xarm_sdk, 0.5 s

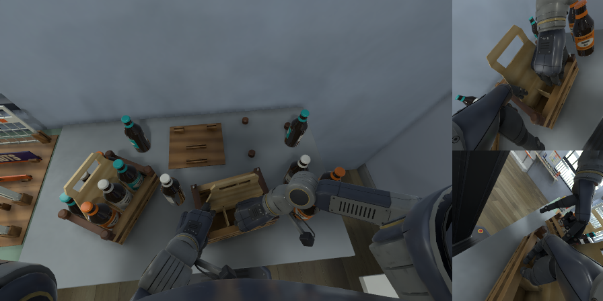R 229 -84 87, 10 3 -99, -26 96 0, 0, tips 14 36 125, 16 57 126, 6 44 74, -9 40 67, -21 39 59. L 208 42 138, 0 0 -100, -94 34 0, 96, tips 15 12 123, 24 -106 124, 6 -106 125, -10 -40 66, -21 -39 60. Base. Head -6 60. Camera 96 -6 774, 50 -5 -87, -10 -99 0
right.set_servo_cartesian([228.8, -84.2, 86.9, 179.7, 6.3, -164.8])
right.set_gripper_position(0)
right.move_thumb(14.4, 35.8, 124.6)
right.move_index(16.0, 56.9, 125.7)
right.move_middle(6.4, 43.6, 74.4)
right.move_ring(-9.5, 40.2, 66.5)
right.move_little(-21.2, 39.0, 59.4)
left.set_servo_cartesian([207.6, 41.6, 137.6, 179.9, 0.1, -109.8])
left.set_gripper_position(850)
left.move_thumb(14.7, 11.9, 122.9)
left.move_index(24.0, -106.3, 124.0)
left.move_middle(6.2, -106.1, 125.1)
left.move_ring(-10.2, -40.2, 66.3)
left.move_little(-21.4, -39.3, 59.6)
base.move(0.0, 0.0, 0.0)
head.move(-5.7, 60.1)

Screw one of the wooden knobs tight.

right.set_servo_cartesian([228.4, -88.7, 77.8, 180.5, 5.9, -164.5])
right.move_thumb(17.4, 37.8, 124.6)
right.move_index(16.7, 55.2, 125.4)
right.move_middle(6.4, 43.6, 74.5)
right.move_little(-21.0, 39.1, 59.2)
left.set_servo_cartesian([207.5, 43.9, 132.8, 179.8, 0.2, -109.8])
left.set_gripper_position(458)
left.move_thumb(14.8, -17.5, 124.3)
left.move_index(23.9, -77.9, 125.1)
left.move_middle(6.1, -82.8, 125.1)
left.move_ring(-10.2, -39.8, 66.2)
left.move_little(-21.4, -39.3, 59.7)
base.move(0.1, 0.0, 0.0)
head.move(-5.8, 60.1)
